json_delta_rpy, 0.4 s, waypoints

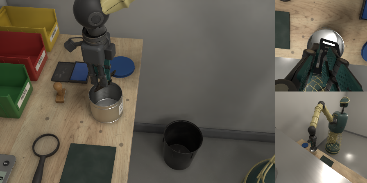R 726 -692 184, 0 0 -100, -82 -57 0, 17. Camera 1009 -193 763, -43 -50 -75, -77 64 1

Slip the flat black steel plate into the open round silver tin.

{"arm": {"position": {"x": -1.1, "y": 0.1, "z": -57.8}, "grip": 0.00}}
